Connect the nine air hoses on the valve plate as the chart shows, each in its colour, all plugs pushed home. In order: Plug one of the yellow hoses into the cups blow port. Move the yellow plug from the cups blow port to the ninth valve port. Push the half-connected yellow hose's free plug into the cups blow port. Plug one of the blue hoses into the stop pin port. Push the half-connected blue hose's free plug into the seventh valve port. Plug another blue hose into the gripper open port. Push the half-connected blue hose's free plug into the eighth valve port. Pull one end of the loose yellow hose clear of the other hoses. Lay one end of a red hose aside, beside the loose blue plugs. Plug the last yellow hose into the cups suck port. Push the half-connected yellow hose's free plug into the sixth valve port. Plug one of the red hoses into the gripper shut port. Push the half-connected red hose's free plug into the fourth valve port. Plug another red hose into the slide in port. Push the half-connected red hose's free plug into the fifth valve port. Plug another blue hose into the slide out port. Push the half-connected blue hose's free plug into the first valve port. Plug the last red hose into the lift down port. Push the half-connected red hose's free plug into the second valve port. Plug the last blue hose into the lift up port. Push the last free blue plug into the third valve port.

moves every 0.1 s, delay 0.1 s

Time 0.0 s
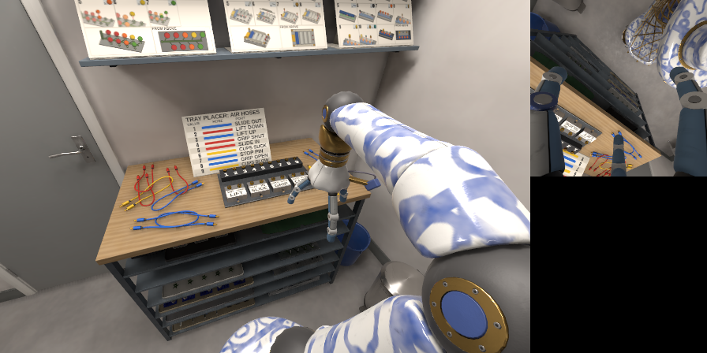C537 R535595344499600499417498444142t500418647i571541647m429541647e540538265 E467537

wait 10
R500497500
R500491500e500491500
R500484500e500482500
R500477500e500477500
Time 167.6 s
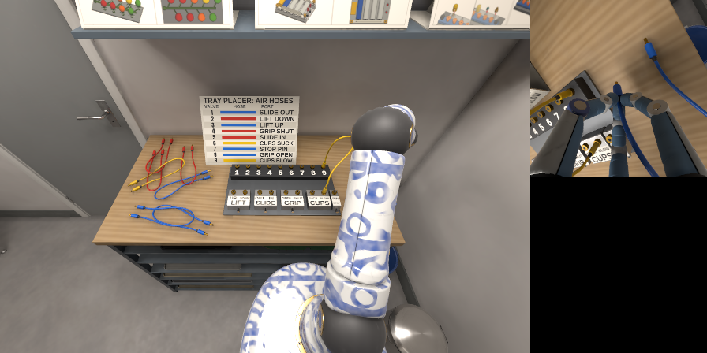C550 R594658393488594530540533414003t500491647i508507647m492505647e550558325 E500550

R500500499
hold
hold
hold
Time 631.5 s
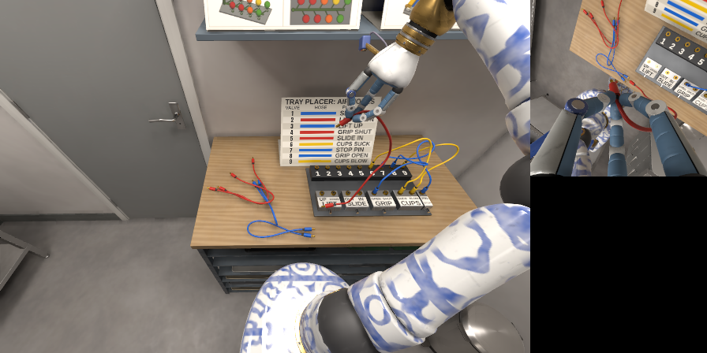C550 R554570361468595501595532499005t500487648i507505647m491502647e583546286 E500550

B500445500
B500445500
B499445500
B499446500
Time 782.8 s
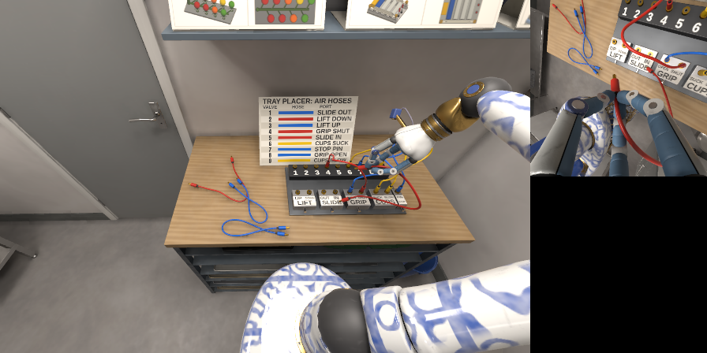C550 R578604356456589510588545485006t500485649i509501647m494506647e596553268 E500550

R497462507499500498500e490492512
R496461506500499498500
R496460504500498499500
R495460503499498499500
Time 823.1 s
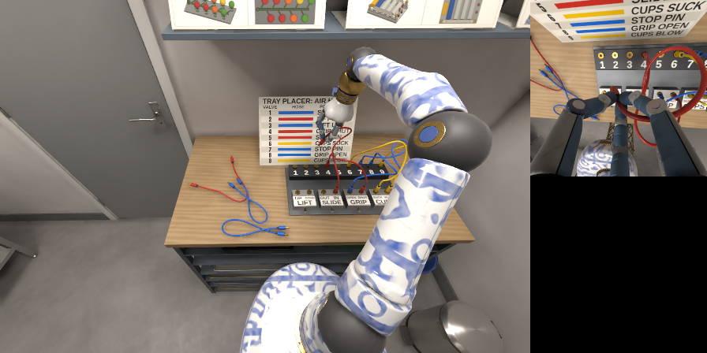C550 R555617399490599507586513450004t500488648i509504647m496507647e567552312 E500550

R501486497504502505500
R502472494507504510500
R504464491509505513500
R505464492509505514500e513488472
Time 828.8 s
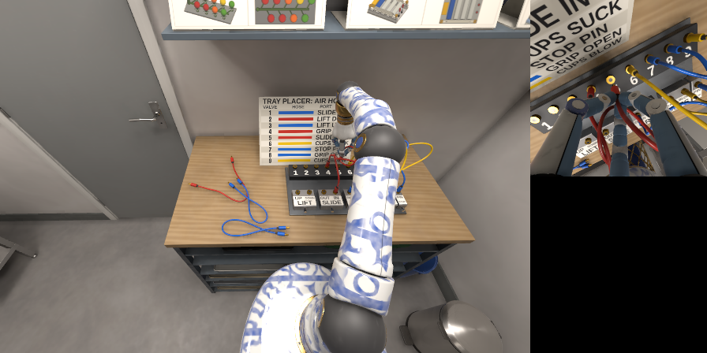C550 R581648410521598492558481420004t500488648i509504647m495506647e559575334 E500550

R498518502
R498514502
R499505501
hold
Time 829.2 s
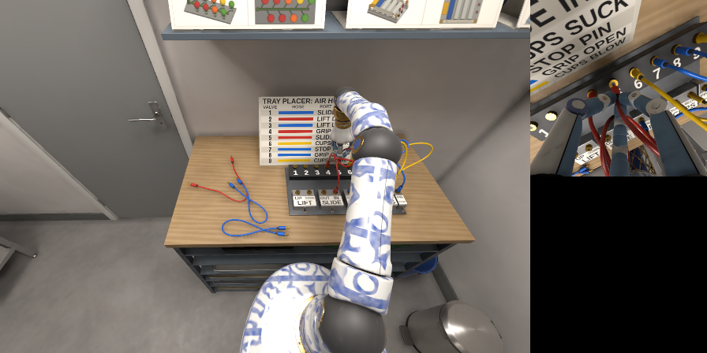C550 R580653411521598492558481420004t500488648i509504647m495506647e559577335 E500550

hold
R500501500
R500503500e504502499
R499505500
R499505499
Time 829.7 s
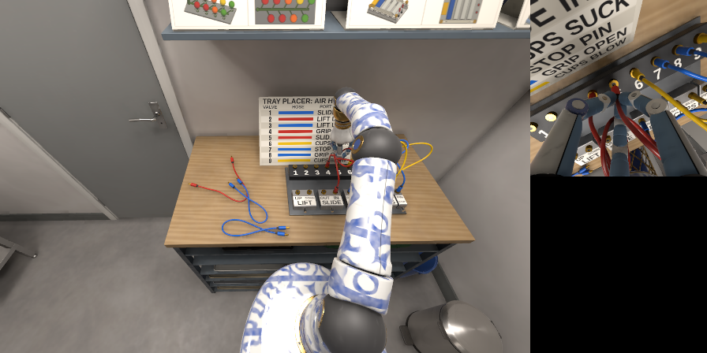C550 R580654411521598492558481420004t500488648i509504647m495506647e560578335 E500550

R499505498
R500504498
R501504498
R500503499
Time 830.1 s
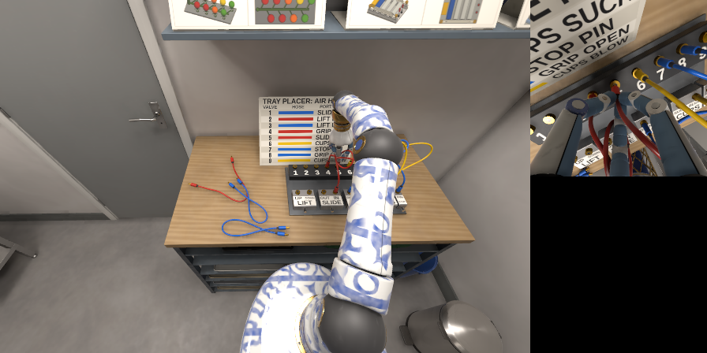C550 R580656410521598492558481420004t500488648i509504647m495506647e560578335 E500550

R499503500
hold
R500500500t500501499i498500500m498498500
Rt500501498i497500500m496496500
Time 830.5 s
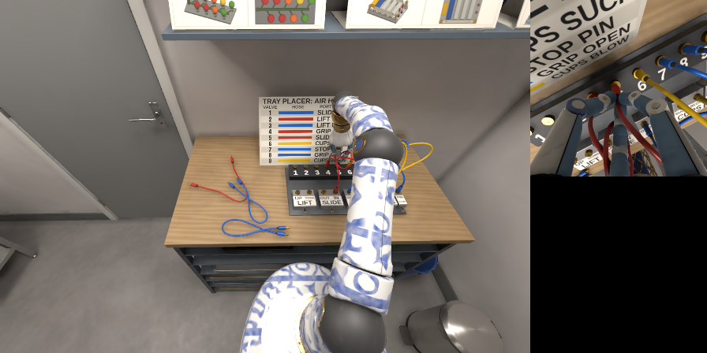C550 R580657410521598492558481420004t500488648i509504647m495506647e560578335 E500550

Rt500502497i495500500m494495500
Ri494500499m495494499
Rt500504496i493499498m497495498
Rt500505497i494498497m501497498
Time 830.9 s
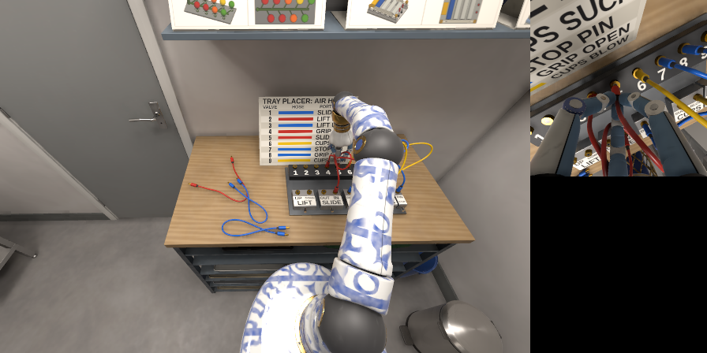C550 R580657410521598492558481420005t500487646i506505647m489502647e560578335 E500550

Rt500506499i497497497m506500498
R500499500
hold
Rt500498501i502497499m507502499
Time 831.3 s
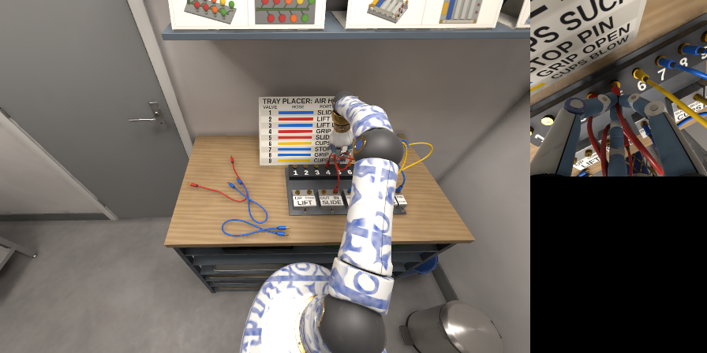C550 R580657410521598492558481420004t500490646i506506647m489503647e560578335 E500550

R502501500t500496502i503495499m508503499
R503502501t500494503i503493499m508504500
R504504502i501492498m508503499
R504505502i498494499m506500499
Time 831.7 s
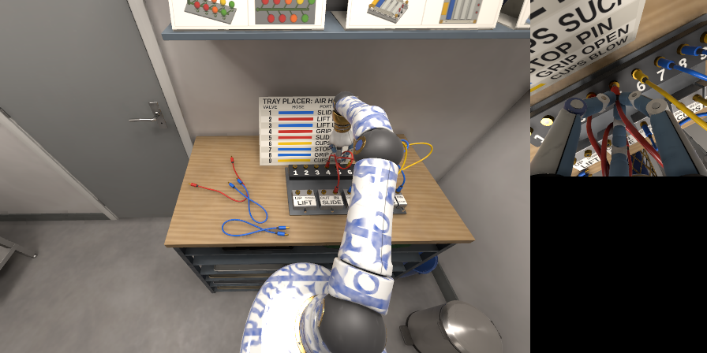C550 R580657411521598492558481420006t500486648i510502647m495507647e560579336 E500550

R503507501t500502499i495499499m501495498
R501508500t500507496i492504499m497493498
R500508500t500510495m493495500
R499506500t500512494i494505500m492496500
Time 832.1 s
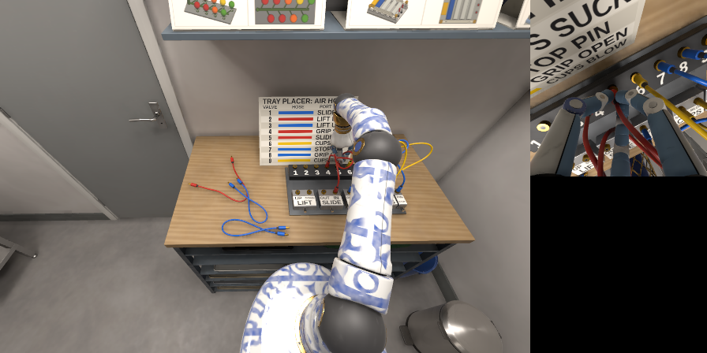C550 R582659411521598492558481420005t500485648i508500646m496509647e561580336 E500550

R499505500t500513493i495506500m494494500
Rt500513493i497507500
hold
hold
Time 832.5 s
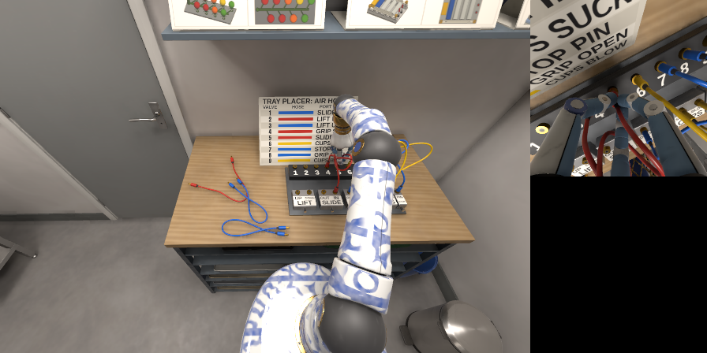C550 R582660411521597492558481420005t500490645i505506647m492511647e560580336 E500550

R499506499t500498502i502495500
R499507498t500496503i503493499
R499507499t500495503i503493499
Rt500498502i501493498
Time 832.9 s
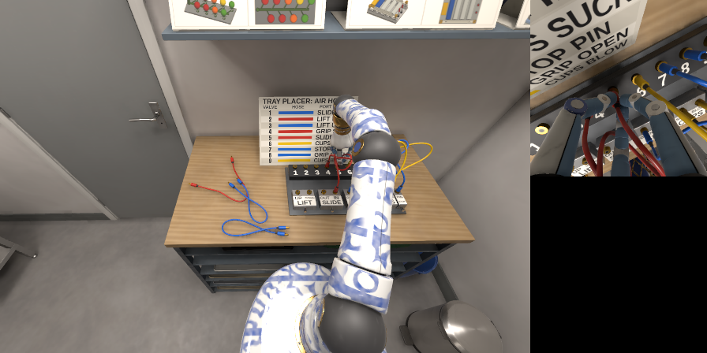C550 R581661411521598492558481420009t500485648i509504647m491510647e561581337 E500550

Rt500503499i498495498
Rt500508496i495498498m500496499
hold
Rt500504497i497504500
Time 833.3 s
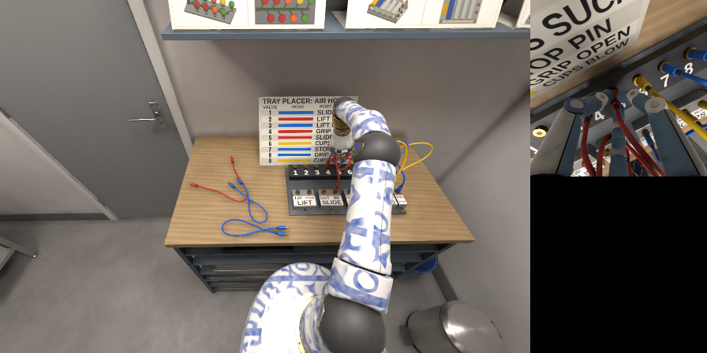C550 R581662411521598492558481420010t500485648i510501646m487507648e561581337 E500550

Rt500506497i495506500m500495499
R500500499t500510496i490498495m511494494
Rt500517491i481490487m521488486
Rt500524486i473484478m530484478
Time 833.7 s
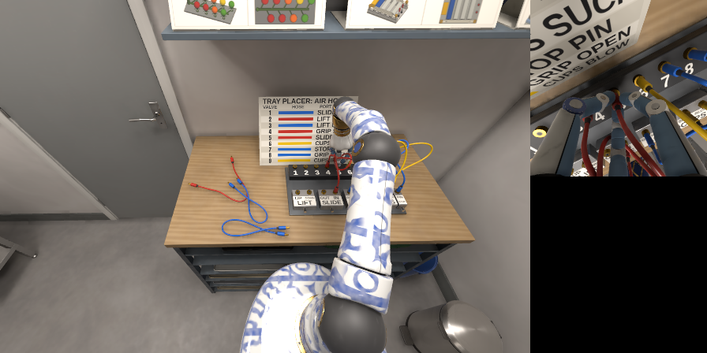C550 R581662411521598492558481420009t500487647i508505647m487507648e561581336 E500550

Ri474484479
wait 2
R500501499
R500503500
R500504500
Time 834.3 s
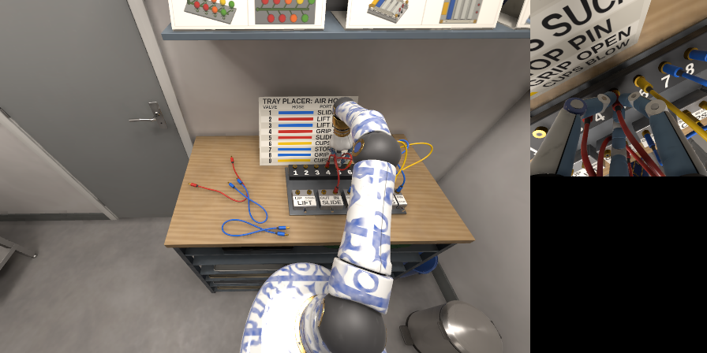C550 R581662411521598492558482420007t500488647i507505646m488507647e561581337 E500550

R499505500
R500506499
R500507499
hold
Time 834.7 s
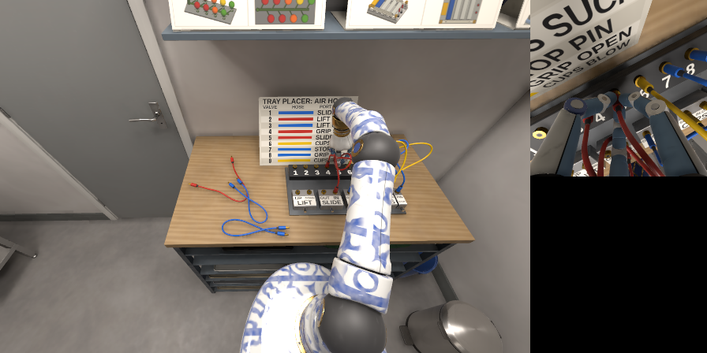C550 R581662411521598493558482420007t500488646i507505646m489508647e561581337 E500550

hold
hold
R501508499
R501509499
R500510500
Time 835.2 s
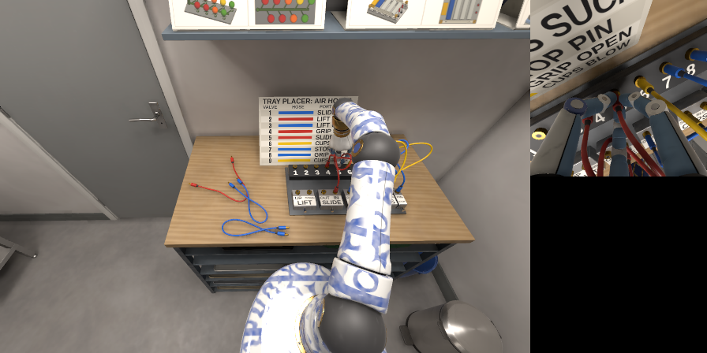C550 R582663411521598493558482420007t500488646i507505646m489508647e561582337 E500550

R500509500
hold
hold
R500503499500500500500t500519489i478486482m524484482
R500500499t500508494i490493491m513491491
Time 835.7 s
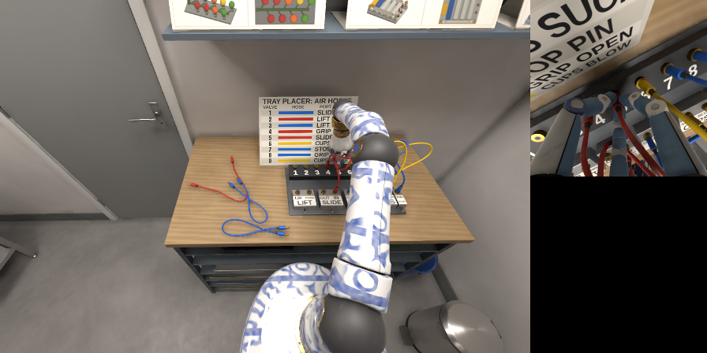C550 R581664412521598493558482420007t500488646i507505646m489508647e561582337 E500550

R500499499t500496499i505502498m498499498
R500498499t500491500i511506500m493503500
Rt500491501i512507501m492503500
R500498500t500493501m493503501
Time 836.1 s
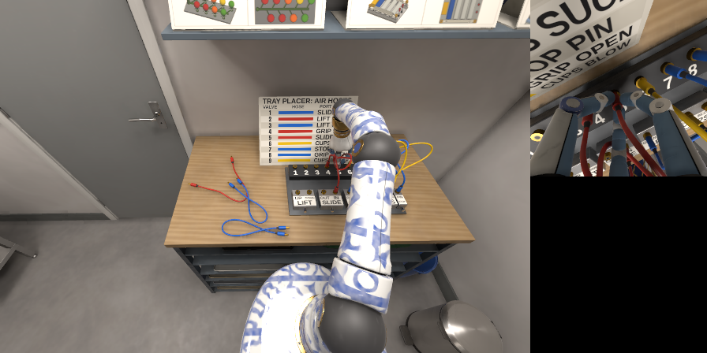C550 R581663411521598493558482420017t500482646i513507645m485509646e561581337 E500550

Rt500498500i503502501m497501500
hold
R500497500t500501500m501500500
R500481500
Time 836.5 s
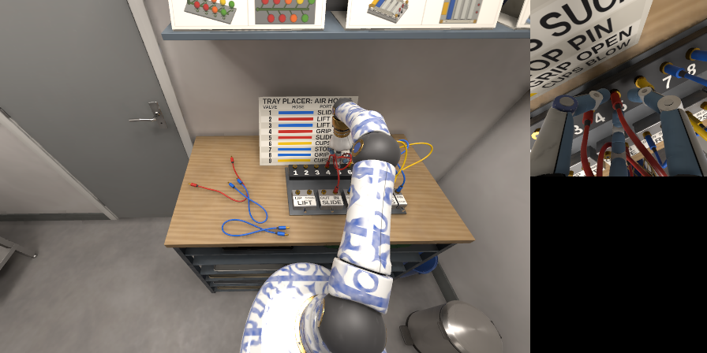C550 R581663411521598492558482420028t500478646i519511647m481511646e561581337 E500550

R500464500
R500455500
R500457500
R500466500
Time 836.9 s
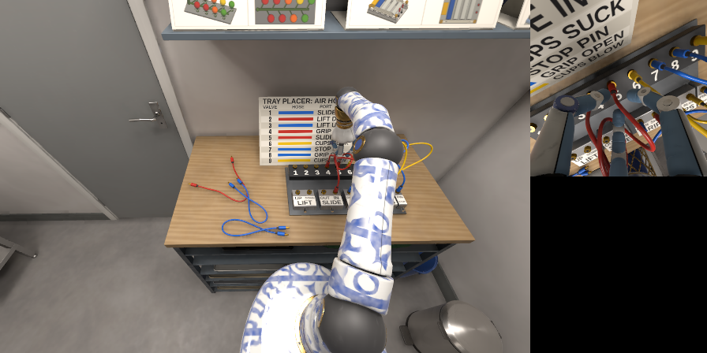C550 R581648411521598493558482420027t500479647i518511647m482511646e559576335 E500550

R500475499
R500487499
hold
hold
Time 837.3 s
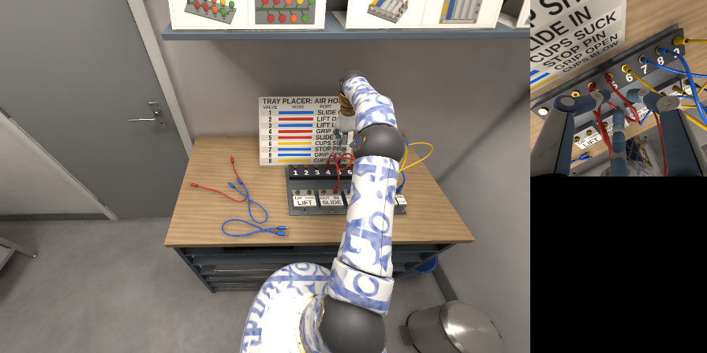C550 R581639411521598493558482420027t500479647i518511647m482511646e558574334 E500550

hold
hold
R493482500501499501500t500498500i501501500m498501500
R483467499501497503500
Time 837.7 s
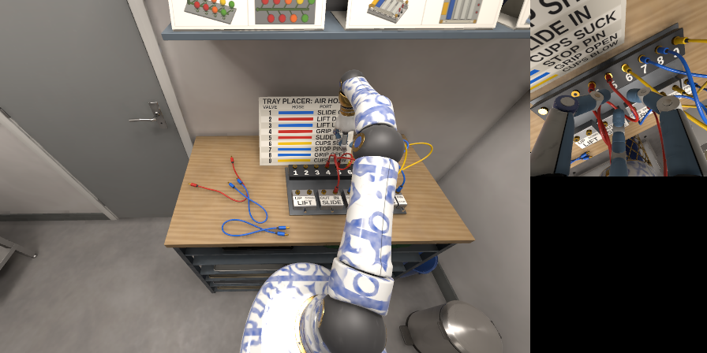C550 R580637411520598493558482421027t500478647i519511647m481511646e558573333 E500550

R468469497501492507500e497484491
R456485496502488511500i501500500e501481488
R451495495503486512500
R451501491503487511500
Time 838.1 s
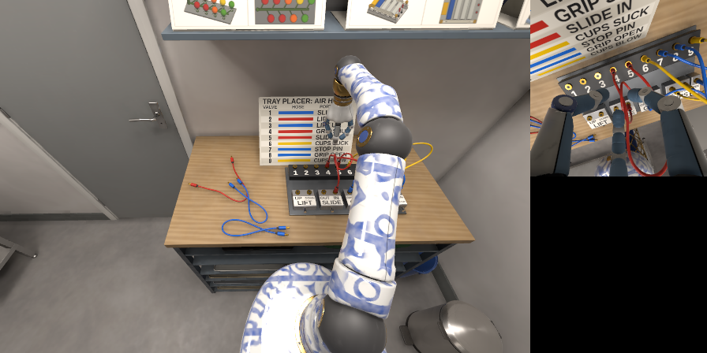C550 R564629410508600498571493430030t500477647i520511647m480512646e557565329 E500550

R452506487503490509500
R454509483502494506500
R454510479501497504500
R455511477e491483487
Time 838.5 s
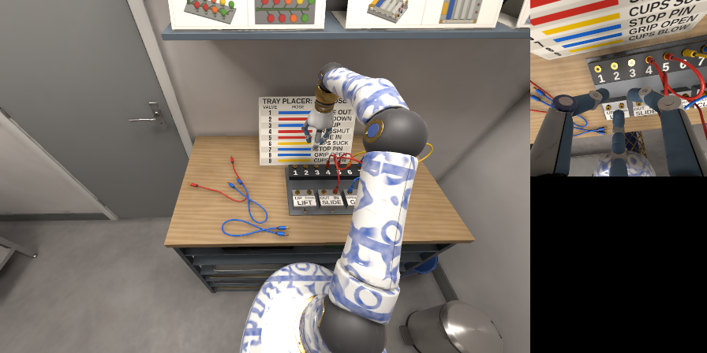C550 R543632404500600502578501438030t500477647i520511647m480512646e554556322 E500550

R456511477e490486489
R459509477
R466507481
R474506486
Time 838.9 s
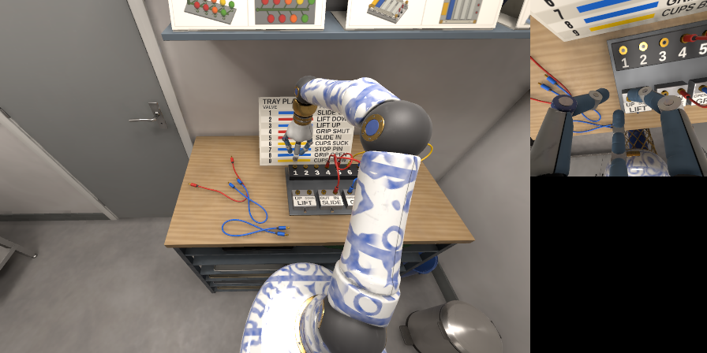C550 R527637395499600502578502438030t500477647i520511647m480512646e549551318 E500550

R486503493
hold
hold
R501500500
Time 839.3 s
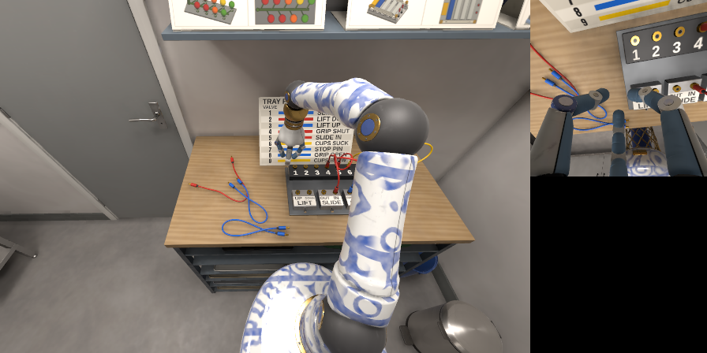C550 R523637393499600502578502438030t500477647i520511647m480512646e547550317 E500550

hold
B500505500
B500513500
B500522500
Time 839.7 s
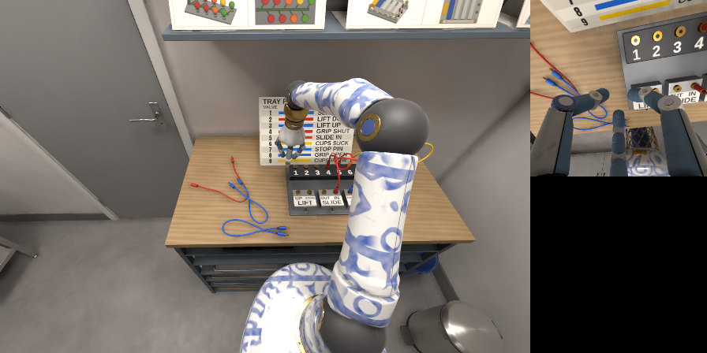C550 R523638393499600502578502438030t500477647i520511647m480512646e547550317 E500550

B500530501
B500537501
B500543501
B500548500
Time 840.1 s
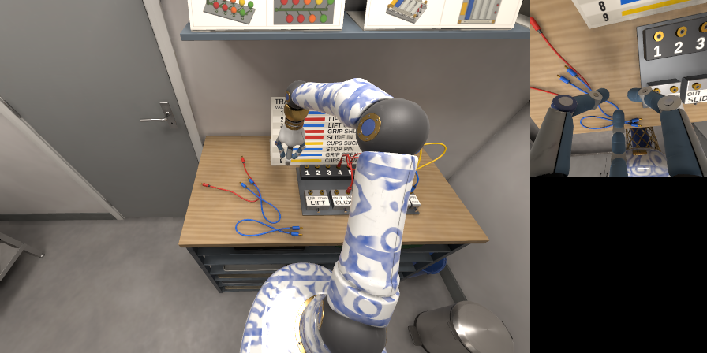C550 R523638393499600502578502438030t500477647i520511647m480512646e547550317 E500550

B500551500
B500552501
B500552501
B500550501
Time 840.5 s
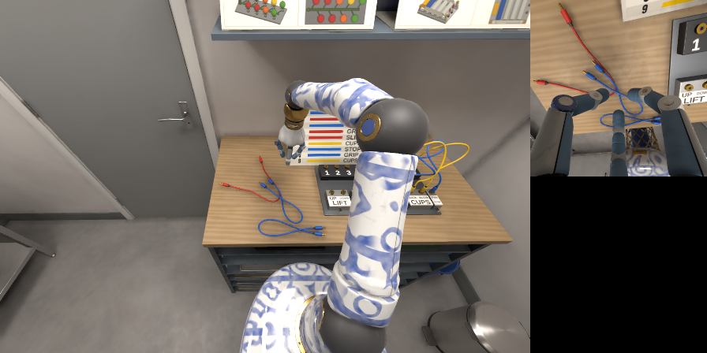C550 R523638393499600502578502438030t500477647i520511647m480512646e548550317 E500550

B500546501
B501540501
B501532500
B500525500
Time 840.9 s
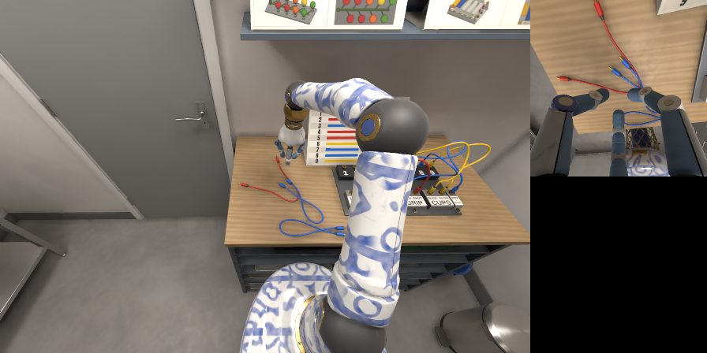C550 R523638393499600502578502438030t500477647i520511647m480512646e548550317 E500550

B499516500
hold
hold
hold
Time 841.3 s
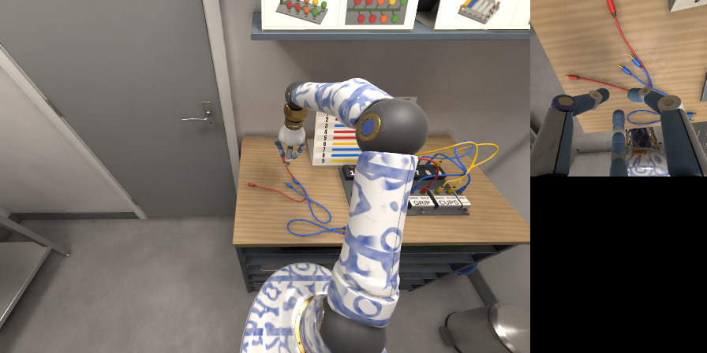C550 R523638393499600502578502438030t500477647i520511647m480512646e547550317 E500550

R501520495500504500500
R503542490500507500500
R506553488500508500500
R507551487500508500500
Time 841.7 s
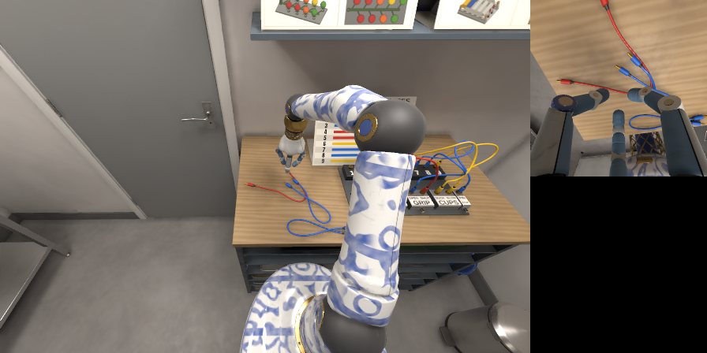C550 R524652389499600502573502432030t500477647i520511647m480512646e547552319 E500550

R506540489500507500500
R505529491501505500500
R503515495501503500500
hold
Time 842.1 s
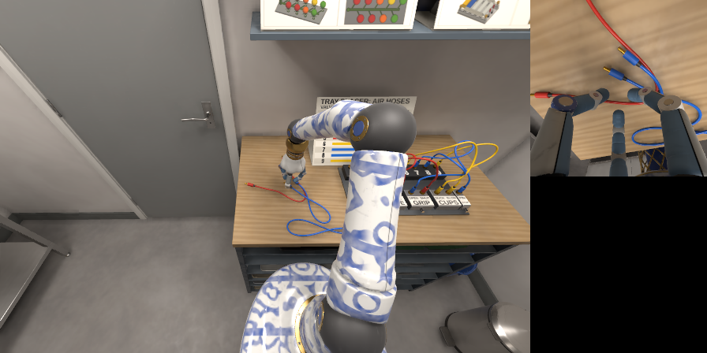C550 R526665386499600502567502426030t500477647i520511647m480512646e547554322 E500550

hold
hold
Rt500478500i495497500m505497500
hold
Rt500478500m505497500
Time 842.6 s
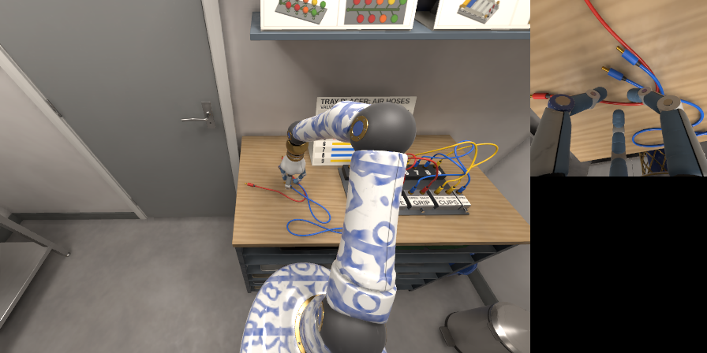C550 R526665385499600502567502426036t500461647i517510647m483510647e547554322 E500550

Ri498499500
hold
hold
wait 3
R507507503500498500500
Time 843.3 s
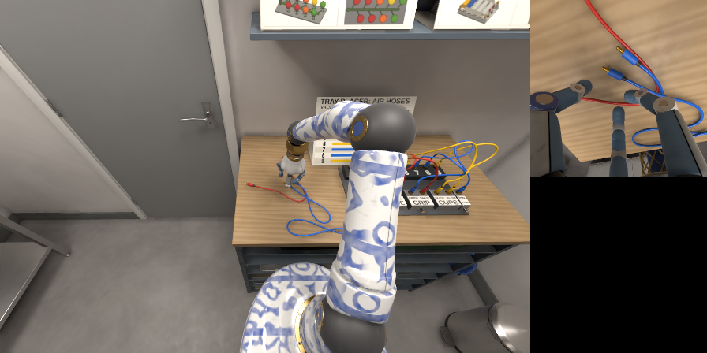C550 R526665386499600502567502426040t500451647i515509647m485509646e547554322 E500550

R514514506500496500500
R514520505
R508520502500498500500
R503513500
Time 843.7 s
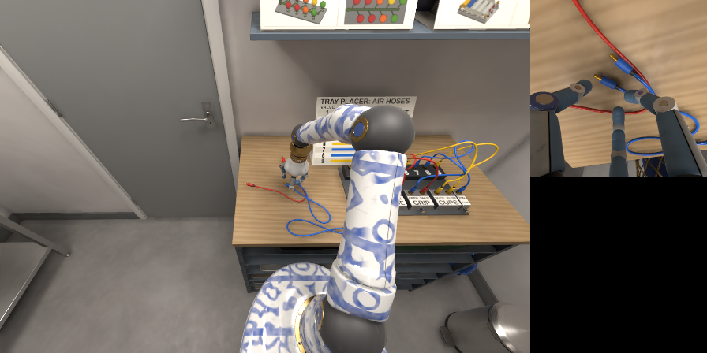C550 R531671387499600502570502429040t500451647i515509647m485509646e550559325 E500550

hold
R500500500
hold
hold
hold
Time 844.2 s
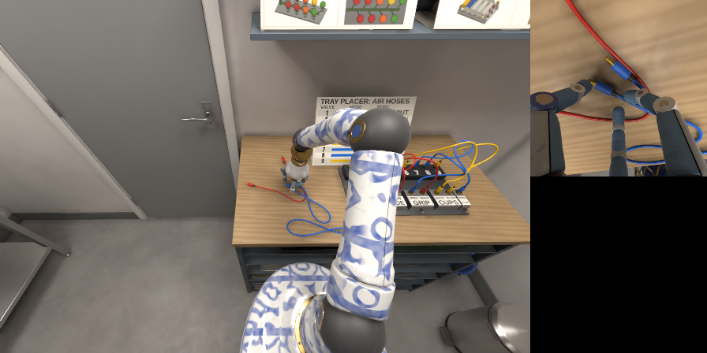C550 R531674387499600502571502429040t500451647i515509647m485509646e550559326 E500550

R500503500500501500500
R499508501
R498510501500501500500
R499508501
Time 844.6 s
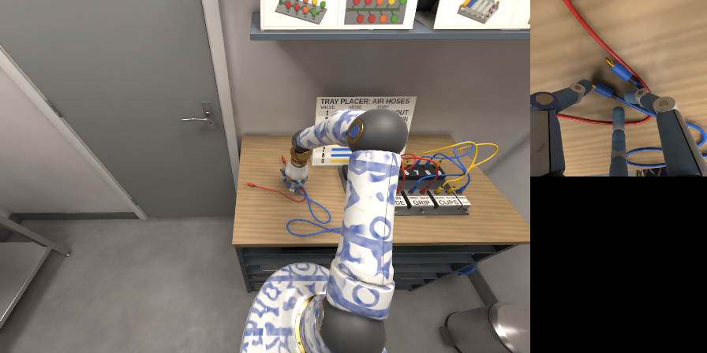C550 R531676388499600502570502428040t500451647i515509647m485509646e549561327 E500550

R500505500
R500503500
Rt500501499
R500500499
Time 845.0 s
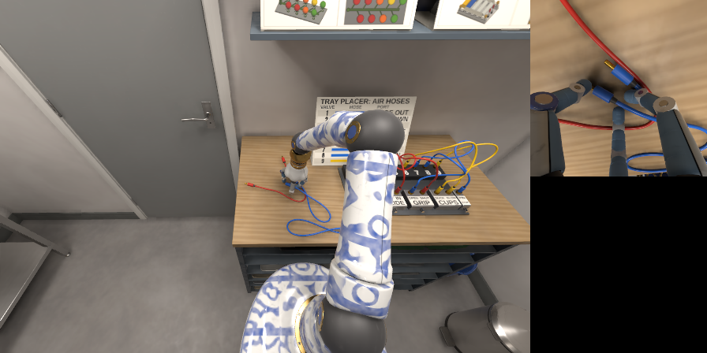C550 R531678388499600502570502428040t500451647i515509647m485509646e549561328 E500550

Rt500502499
R500500500t500502500
Rt500502501
Rt500501502
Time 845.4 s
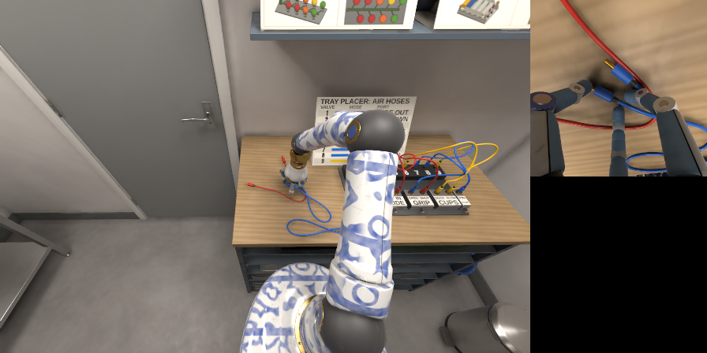C550 R531677388499600502570502428039t500452646i515509647m485509646e549561328 E500550

hold
Rt500500501i497498500m503498500
Rt500499500
Ri497498500
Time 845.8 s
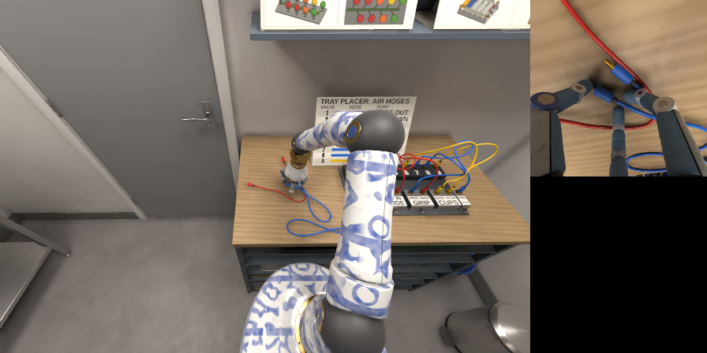C550 R531677388499600502570502428037t500452648i514508647m487508647e549561328 E500550

Rt500498499i497498500m503498500
Rt500498498i497498500m503498500
Ri497498500m503498500
Rt500500499i497498500m503498500
